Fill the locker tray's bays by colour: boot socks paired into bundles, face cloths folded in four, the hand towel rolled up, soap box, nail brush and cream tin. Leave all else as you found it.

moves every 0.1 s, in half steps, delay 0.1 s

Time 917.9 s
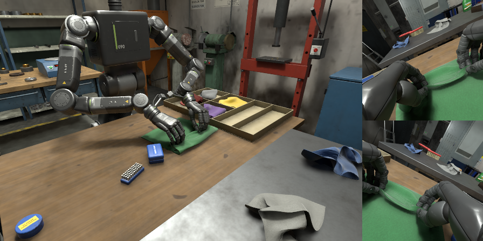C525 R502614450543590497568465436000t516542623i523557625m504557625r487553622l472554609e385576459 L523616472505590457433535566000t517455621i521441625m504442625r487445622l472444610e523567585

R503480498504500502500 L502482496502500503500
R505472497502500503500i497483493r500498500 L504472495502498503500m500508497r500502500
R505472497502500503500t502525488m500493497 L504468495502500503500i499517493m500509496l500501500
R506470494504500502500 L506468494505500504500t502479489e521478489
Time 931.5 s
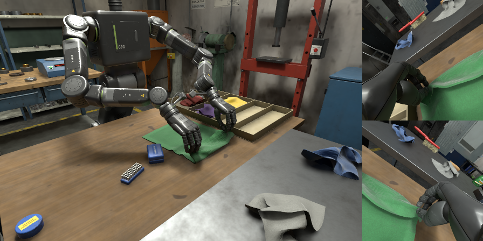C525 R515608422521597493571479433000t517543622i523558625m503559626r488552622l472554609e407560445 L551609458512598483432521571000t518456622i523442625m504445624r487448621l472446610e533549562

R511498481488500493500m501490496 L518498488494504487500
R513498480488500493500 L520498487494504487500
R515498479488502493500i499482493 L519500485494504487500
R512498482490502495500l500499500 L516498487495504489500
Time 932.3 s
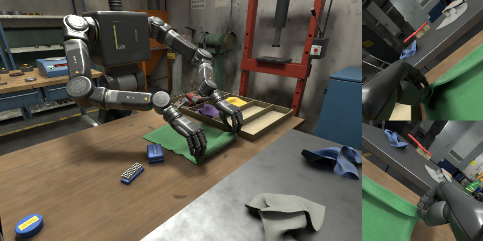C525 R520607414528594480568466435000t516543622i521558626m503558626r488551622l472553609e411562447 L558609453525594476441534573000t518456622i523442625m504445624r487448621l472446610e531550559

Ri499481492r500499500
Rm501489495
hold
L501498502
L501500502
Rl500499500
L499498503
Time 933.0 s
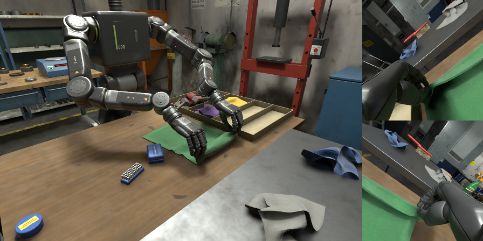C525 R520607414529594480568465436000t516543623i521558626m503558626r488550622l472553609e410562447 L558609453525594476440534573000t518456622i523442625m504445624r487448621l472446610e531550559

hold
hold
R504500495501500502500 L504498495501500502500
R514502489502500503500 L513500487502500503500
R521502484501502504500 L517502482504500502500
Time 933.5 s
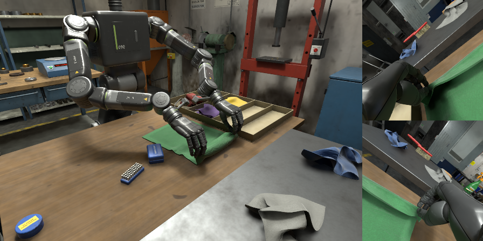C525 R520607414529594480568466436000t516543623i521558626m503558626r488550622l472552609e411562447 L558609453525594476440534573000t518456622i523442625m504445624r487448621l472446610e531550559

R520502482501502504500 L517504482504500502500
R511510491503500505500 L510510489505500504500
R499518498504500507500 L500518500505500504500
R492520505503500505500 L494520509505500504500
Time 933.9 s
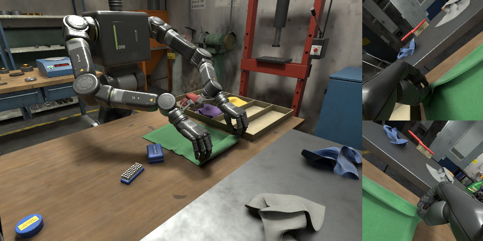C525 R524609411525595481569469435000t516543623i521558626m503558626r488550622l472552609e417559448 L562610450522595479440531573000t518456622i523442625m504445624r487448621l472446610e530548553

R491514508502500503500 L491514508
R492510505 L493508507501500502500
R493508504501500502500e501496497 L492508505501500502500
R494506502t502520491i499484494m501491497r500501500l500502500 Lt500482492i497514495m501505498r500499500l500499500
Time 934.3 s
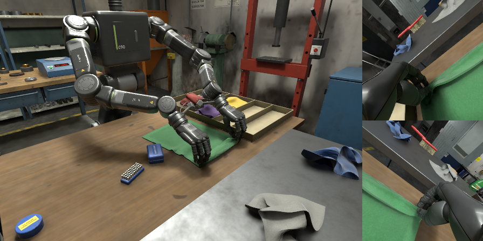C525 R523613412522596484570473434000t516543623i521558626m503558626r488550622l472552609e417560449 L561614451520596481439527574000t518456622i523442625m504445624r487448621l472446610e529549553

R496500501t500507497i500491497m501496498r500504500l500505500 L497500502t499495498i498507498m501500500r500496500l500496500
R497498502t499494501i500500499m501501499r500510500l500509500 Lt498507502i498500500m500496501r500493500l501494500
Rt499491501i501502499m501502499r500507499l500506500 Lt498510502i499499500m500495501r500493500l500495499
Rt498490502m500502500r500506500l500506500 Lt498510502m500495501l500495500
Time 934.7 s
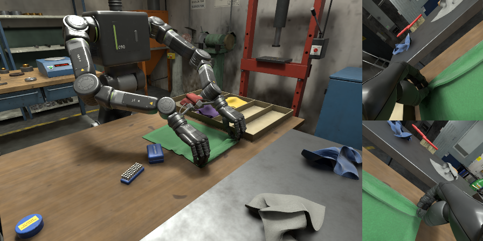C525 R522614412522596484570473434001t516541623i521558626m504558626r488554622l472557609e417559448 L560616451519596482439526574000t517458623i521441626m504444625r487444621l473443610e529550553

Rm500502500l500503500 Lt499507501i500499500m500498500
Rt500496500i500503500m500503500r500504500l500505500 Lt500505500i500497500m500497500r500497500l500495500
Rm500503500l500503500 Lt500502500
L498496501
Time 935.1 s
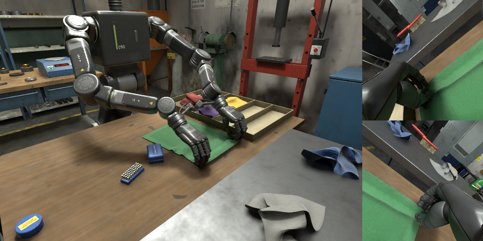C525 R522614412522596484570473434013t515532625i521560625m504560625r488561622l472563609e417559448 L560616451519596482439526574013t515468624i521440625m504439625r487439621l473438609e529550553

R498496501503500501500t500498500i500502500m500502500r500502500l500502500 Lt500501500i500498500m500499500r500498500l500498500
R498488501505500504500t500497500i500503500m500503500r500503500l500503500 L500486500505498504500t500503500i500497500m500498500r500497500l500497500
R498476501508500509500 L498476501510494508500t500502500i500499500m500499500r500499500l500499500e509472485
R499468503509500511500t500496500i500504500m500504500r500504500l500504500 L500468500511494510500t500505500i500496500m500496500r500496500l500496500
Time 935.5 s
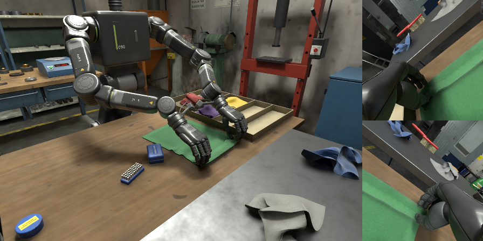C525 R522613412520597486571476433018t515530624i521563625m504563625r488564621l472566609e417559448 L560615451518597483438525574017t515469624i521437625m504437625r487436621l473434609e529549553

R499466503512500511500t500498500i500502500m500502500r500502500l500502500 L498468501512494511500t500502500i500499500m500498500r500499500l500499500
R502474503515500512500t500497500i500503500m500503500r500503500l500503500 L499474498510494515500t500504500i500496500m500496500r500496500l500496500
R506484501517500511500 L499484496508494519500t500501500i500499500m500498500r500499500l500499500
R507490500518500510500t500497500i500503500m500503500r500503500l500503500 L502490496507496522500t500504500i500496500m500496500r500496500l500496500
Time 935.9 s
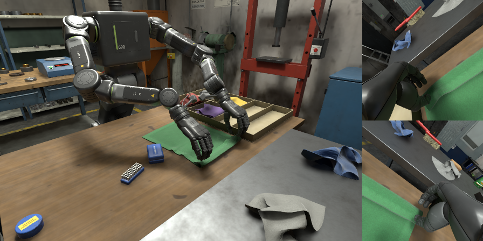C525 R522608413512599494572487432025t515527624i521567625m504567625r487567621l472569609e420554445 L560609451511599491433513573024t515473624i521434625m504434625r487433621l473431609e531543550

R504492499518500510500 L504490495505496523500t500501500i500499500m500499500r500498500l500498500
R506490498517500508500t500497500i500503500m500503500r500503500l500503500 L501490494505496523500t500504500i500496500m500497500r500496500l500496500
R506490498517500508500 L501490494504496521500
R503492501512500507500 L498492497503498515500
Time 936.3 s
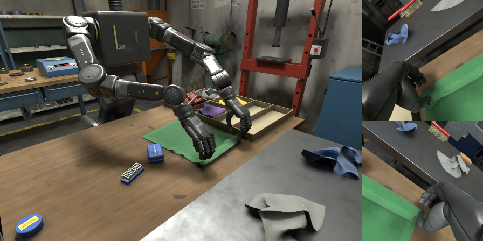C525 R523607413506600507573501431031t515524624i521570625m504570625r487570621l472572609e426550446 L560608450494600496430499571030t515475624i521431625m504431625r487430621l473428609e529540545

hold
hold
hold
L499498503
